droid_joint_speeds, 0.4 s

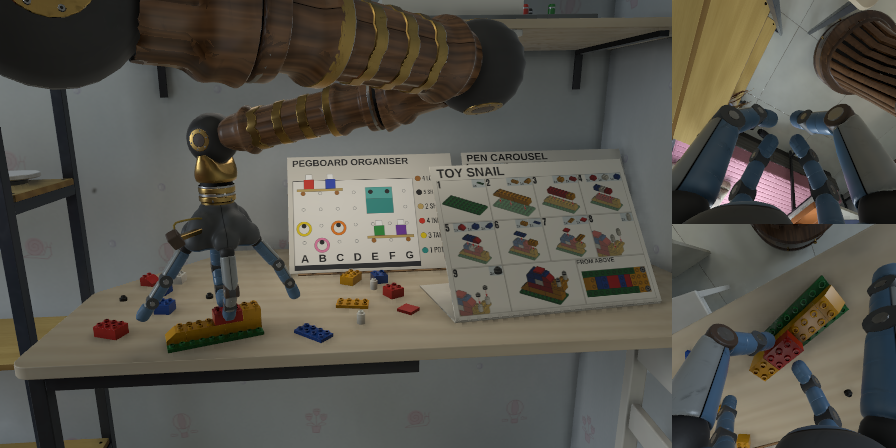R joints 50 87 -106 129 77 -79 48, 510 -163 55, 0 0 -100, 85 53 0, 39, tips 0 -30 177, 132 0 169, 0 29 178, -123 0 174. L joints 96 91 -70 140 -74 102 -44, 387 428 295, 0 0 -100, 0 -100 0, 30, tips 0 25 178, 25 0 178, 0 -25 178, -25 0 178. Torso joints 380. Camera -227 -487 374, 96 17 -23, 17 -99 -2

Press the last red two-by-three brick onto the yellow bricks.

[-0.34, 0.04, 0.18, -0.02, 0.17, -0.20, 0.72, 0.76, 0.000, 0.000, 0.000, 0.011, 0.000, -0.009, 0.000, 0.000, 0.000, -0.035, 0.000, -0.027, 0.00, 0.00, 0.00, 0.00, 0.00, 0.00, 0.00, 0.85, 0.000, 0.000, 0.000, 0.000, 0.000, 0.000, 0.000, 0.000, 0.000, 0.000, 0.000, 0.000, -0.002]
